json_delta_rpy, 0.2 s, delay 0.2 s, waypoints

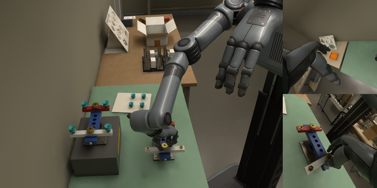R 556 -65 113, -1 1 -100, -100 -5 1, 27, tips 16 26 124, 26 69 125, 6 69 125, -13 40 66. L 573 217 589, 0 0 -100, -95 -31 0, 96, tips 17 13 122, 29 -106 123, 6 -107 125, -18 -107 121. Base. Camera 982 519 875, -40 -71 -58, -85 52 -4

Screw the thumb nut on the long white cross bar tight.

{"right": {"position": {"x": -0.1, "y": -0.1, "z": -0.2}, "rotation": {"roll": 0.0, "pitch": 0.0, "yaw": -7.9}, "grip": 0.13, "thumb": {"thumb_x": 1.0, "thumb_y": 12.5, "thumb_z": -3.3}, "index": {"index_x": -0.2, "index_y": -6.7, "index_z": -1.5}, "middle": {"middle_x": 0.0, "middle_y": -6.4, "middle_z": -2.1}, "ring": {"ring_x": 0.0, "ring_y": 0.0, "ring_z": -2.0}}, "left": {"position": {"x": 0.3, "y": 0.3, "z": 0.0}}, "base": {"forward": 0.0, "left": -0.1, "turn_left": 0.0}}
